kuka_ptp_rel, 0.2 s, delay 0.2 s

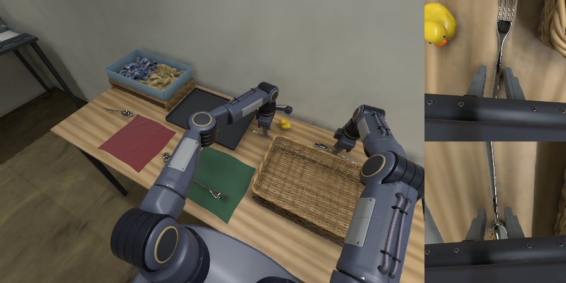R joints 3 75 -7 28 -14 69 95, 715 -259 33, 10 -1 -99, -99 11 -10, 29. L joints 5 89 70 32 -81 81 -67, 693 46 33, 6 -21 -97, -100 3 -7, 28. Torso joints 569. Base. Head 25 52. Camera 43 31 715, 56 26 -79, 42 -91 0

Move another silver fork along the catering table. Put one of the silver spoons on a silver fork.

R: PTP_REL {A1 0.30, A2 1.02, A3 0.01, A4 -0.43, A5 -0.01, A6 -0.63, A7 -0.02}
L: PTP_REL {A1 0.82, A2 1.47, A3 2.84, A4 0.50, A5 -3.31, A6 0.07, A7 0.20}
SET_torso({t1 5.1})
